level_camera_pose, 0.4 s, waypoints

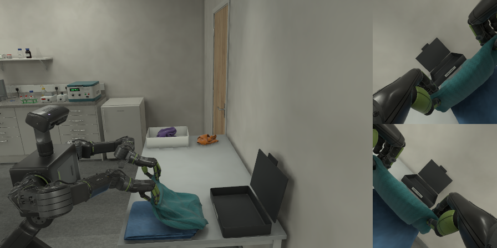R -154 659 982, 40 92 3, 88 -40 26, 1, tips 22 34 123, 22 52 126, 3 47 126, -13 47 122, -27 49 109. L -168 657 1179, 40 91 3, -91 40 10, 4, tips 12 -28 124, 21 -47 124, 2 -47 125, -13 -47 122, -27 -49 110. Base. Camera 852, -1 30 95, 100 2 0
R462665496540592503588460526001t500500500i500500500m500500500r500500500l500500500 L458664545540591503409540510004t500500500i500500500m500500500r500500500l500500500 B500500500

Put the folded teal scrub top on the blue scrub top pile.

R444683494532595503591468527000t498535482i496474487m503488493r500501500 L440683544533595503406532510000t508460482i496520489m503512493
